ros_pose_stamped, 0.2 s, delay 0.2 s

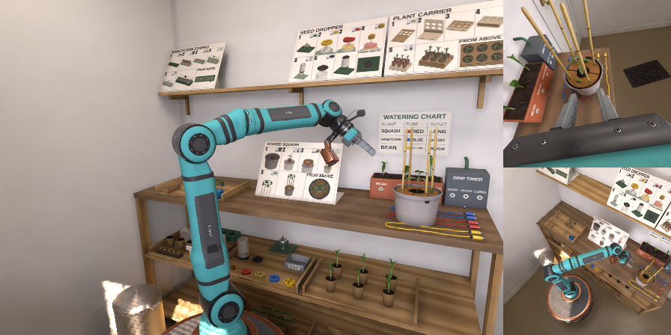R 497 -448 277, 13 -73 -67, -98 -17 0, 35. Base. Camera -769 -604 501, 86 46 -22, 47 -88 -5
pose: {position: {x: 0.4969, y: -0.4481, z: 0.2773}, orientation: {x: 0.701, y: -0.589, z: 0.310, w: 0.258}}
gripper: {position: 0.0355}
base: {forward: 0.0000, left: 0.0000, turn_left: 0.000}

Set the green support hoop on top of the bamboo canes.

pose: {position: {x: 0.4967, y: -0.3330, z: 0.2939}, orientation: {x: 0.713, y: -0.625, z: 0.243, w: 0.205}}
